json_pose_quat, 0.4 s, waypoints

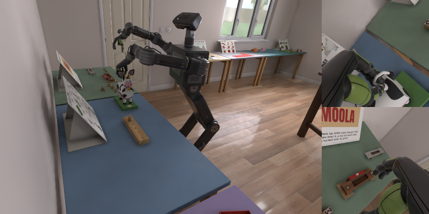R 448 -516 331, 6 -7 -100, 64 -76 9, 76, tips 15 1 124, 24 92 125, 6 92 125, -10 41 66, -22 39 60. L 464 -153 201, -3 3 -100, -99 11 3, 2, tips 15 -37 124, 24 -51 125, 6 -56 125, -10 -43 56, -22 -42 51. Base. Camera 617 1206 650, -29 -84 -46, -95 30 6
{"right": {"position": [0.448, -0.516, 0.331], "rotation": [0.042, 0.938, 0.343, 0.016], "gripper": 0.076, "thumb": [0.015, 0.001, 0.124], "index": [0.024, 0.092, 0.125], "middle": [0.006, 0.092, 0.125], "ring": [-0.010, 0.041, 0.066], "little": [-0.022, 0.039, 0.060]}, "left": {"position": [0.464, -0.153, 0.201], "rotation": [0.004, 0.667, -0.744, -0.020], "gripper": 0.002, "thumb": [0.015, -0.037, 0.124], "index": [0.024, -0.051, 0.125], "middle": [0.006, -0.056, 0.125], "ring": [-0.010, -0.043, 0.056], "little": [-0.022, -0.042, 0.051]}, "base": [0.000, 0.000, 0.000]}

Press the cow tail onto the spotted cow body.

{"right": {"ring": [-0.010, 0.041, 0.065], "little": [-0.021, 0.039, 0.060]}, "left": {"position": [0.463, -0.154, 0.198], "rotation": [0.007, 0.666, -0.746, -0.020], "gripper": 0.000, "thumb": [0.016, -0.049, 0.120], "index": [0.023, -0.048, 0.123], "middle": [0.006, -0.049, 0.122], "little": [-0.021, -0.042, 0.051]}}
